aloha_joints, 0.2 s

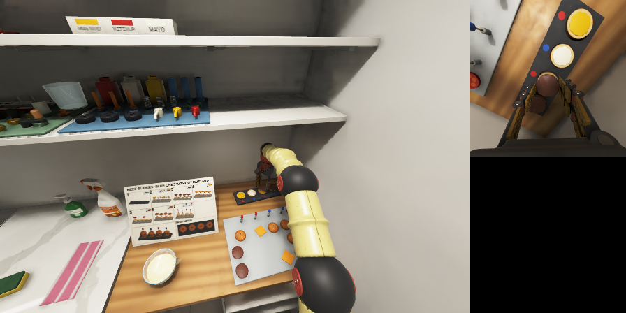R joints 2 41 18 56 0 66 44, 790 -23 65, 0 0 -100, 72 70 0, 52. Torso joints 198. Base. Camera 69 188 807, 82 -3 -57, -4 -100 0
[0.032, 0.715, 0.308, 0.970, 0.000, 1.144, 0.770, 0.40, 0.198, 0.000, 0.000, 0.000]

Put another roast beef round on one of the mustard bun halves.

[0.032, 0.732, 0.316, 0.966, 0.000, 1.122, 0.769, 0.37, 0.198, 0.000, 0.000, 0.000]
